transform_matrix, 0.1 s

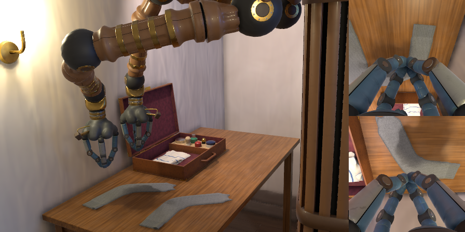R 658 -111 979, 1 3 -100, 80 60 3, 0, tips 0 -7 180, 11 1 181, -1 9 180, -12 0 179. L 707 74 969, 0 -4 -100, 80 59 -3, 0, tips 0 9 179, 10 -1 180, 0 -10 180, -10 -1 180. Base. Camera -106 1206 1484, 39 -89 -25, -92 -39 -5
right matrix: -0.597 0.802 0.011 0.658 0.802 0.596 0.033 -0.111 0.020 0.029 -0.999 0.979; gripper: 0.000; thumb: 0.000 -0.007 0.180; index: 0.011 0.001 0.181; middle: -0.001 0.009 0.180; ring: -0.012 0.000 0.179
left matrix: -0.595 0.804 -0.005 0.707 0.803 0.595 -0.038 0.074 -0.027 -0.026 -0.999 0.969; gripper: 0.000; thumb: 0.000 0.009 0.179; index: 0.010 -0.001 0.180; middle: 0.000 -0.010 0.180; ring: -0.010 -0.001 0.180
base: 0.000 0.000 0.000

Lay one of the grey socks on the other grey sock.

right matrix: -0.596 0.803 0.008 0.657 0.803 0.596 0.034 -0.111 0.022 0.026 -0.999 0.979; thumb: 0.000 0.010 0.169; index: -0.017 0.000 0.163; middle: 0.000 -0.017 0.163; ring: 0.013 0.000 0.164
left matrix: -0.595 0.804 -0.005 0.707 0.803 0.595 -0.038 0.074 -0.028 -0.026 -0.999 0.970; thumb: 0.000 -0.009 0.169; index: -0.017 0.000 0.163; middle: 0.000 0.014 0.164; ring: 0.016 0.000 0.163
